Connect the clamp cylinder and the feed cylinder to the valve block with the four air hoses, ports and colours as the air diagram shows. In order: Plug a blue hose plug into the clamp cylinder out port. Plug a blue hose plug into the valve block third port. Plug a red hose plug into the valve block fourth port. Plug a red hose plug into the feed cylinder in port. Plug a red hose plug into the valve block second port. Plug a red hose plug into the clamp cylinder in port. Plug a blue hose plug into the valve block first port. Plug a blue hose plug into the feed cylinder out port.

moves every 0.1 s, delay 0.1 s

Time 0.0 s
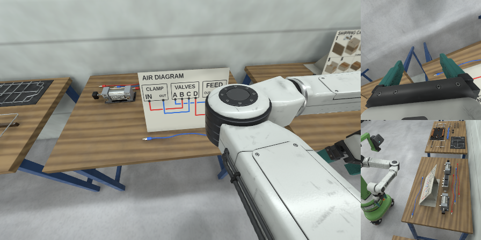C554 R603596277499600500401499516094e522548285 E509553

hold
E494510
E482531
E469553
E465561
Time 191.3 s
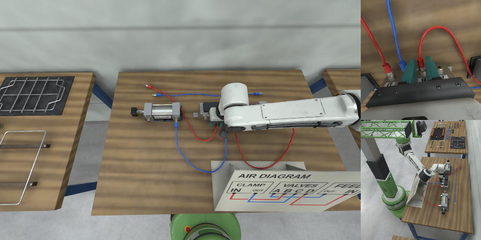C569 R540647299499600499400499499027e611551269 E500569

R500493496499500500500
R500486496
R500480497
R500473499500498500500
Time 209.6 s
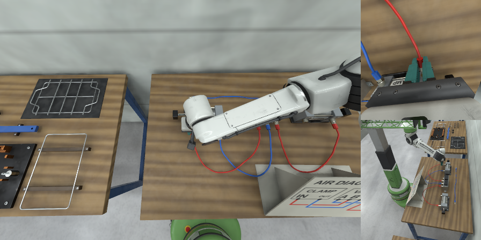C569 R511647290500600500400500499013e588550286 E500569

R500500500
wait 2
R500499501
R500499502
R500500503
R500500503
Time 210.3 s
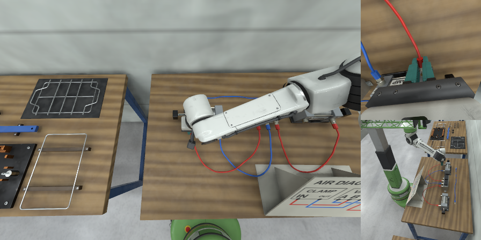C569 R511647291500600500400500499013e588550286 E500569

R500499503
R500499504
hold
hold
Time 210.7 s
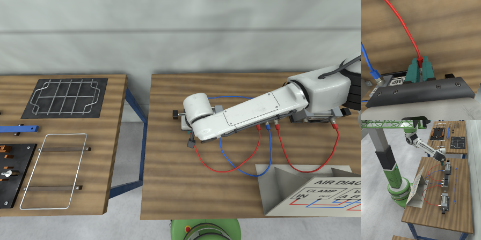C569 R511647291500600499400500499013e588550287 E500569

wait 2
R500500503
R499500503
R499498503
R500498503
R501499503
R501500502500500500500
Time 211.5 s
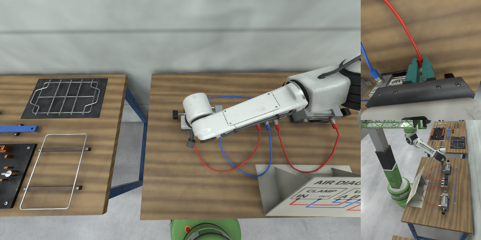C569 R511647292499600500400499499013e588550287 E500569

R501499502
hold
R501499503
R501500504
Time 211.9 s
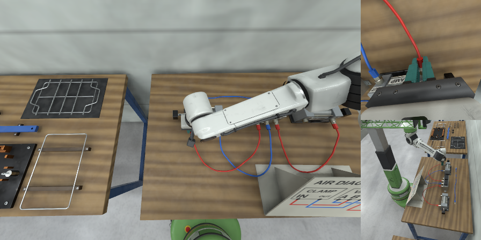C569 R511647292499600499400499499013e588550287 E500569

R501500505
R501500505
R500500505
R500499506
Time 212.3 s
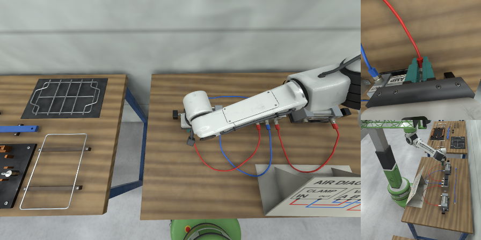C569 R511647293499600499400499499013e588549287 E500569

R500500507
R501500508
R501499509
R500499509
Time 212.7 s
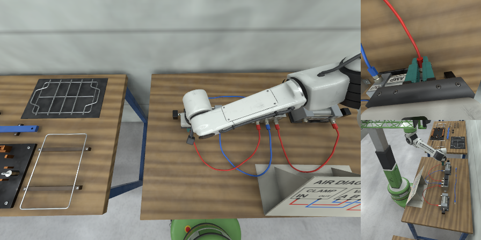C569 R511647294499600499400499499013e587549287 E500569

R500499510
hold
R500499508
R500499509
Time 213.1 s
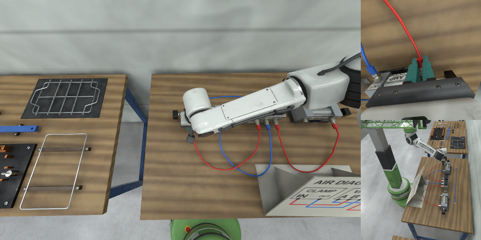C569 R511647295499600498400499499013e587549287 E500569

R500499510
R500499511
R500500500500500500500
hold
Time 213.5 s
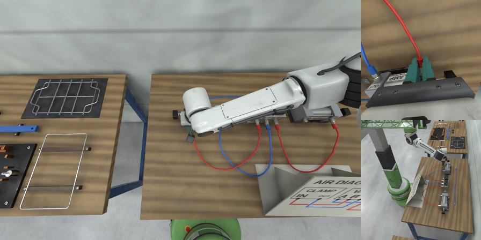C569 R511647295499600498400499499013e587549288 E500569

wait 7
R499500500
R499500499
hold
hold
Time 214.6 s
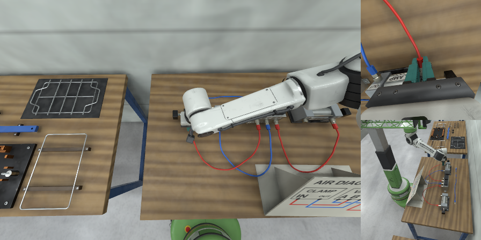C569 R511647295500600498400500499013e587549287 E500569

R499500498
hold
hold
R500500497
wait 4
R500499500500500500500
hold
hold
hold
R500500500500500500516
hold
hold
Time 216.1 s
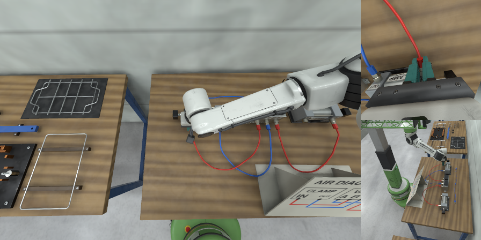C569 R511647295499600499400499499013e587550287 E500569

hold
hold
R500499499
hold
hold
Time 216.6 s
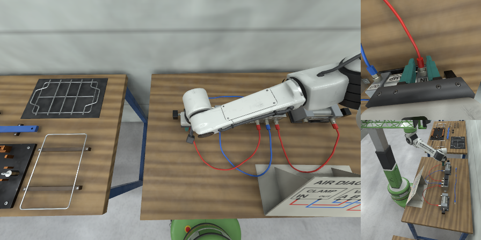C569 R511647295499600498400499499029e587550287 E500569

hold
R500497499
R500493498499500500500
R500485498
R500478499500499500500
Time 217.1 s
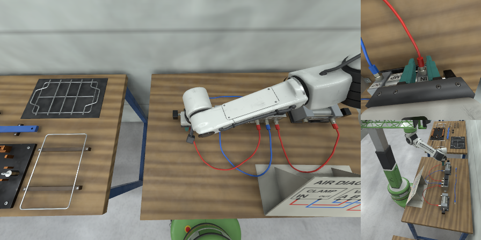C569 R511645294499600498400499499029e588549287 E500569

R501472500500497500500
R501469502500493500500e503473504
R501470505500489500500
R501473509500486500500
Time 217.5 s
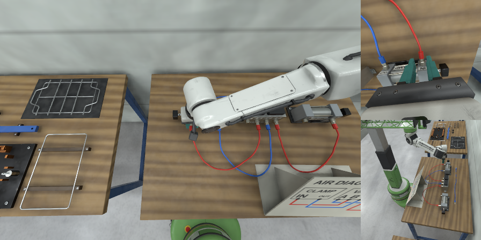C569 R511633295499600498400499492029e589541288 E500569

R502476513500485500500
R502478516500484500500
R503481519500484500500e498475502
R503484520500484500500
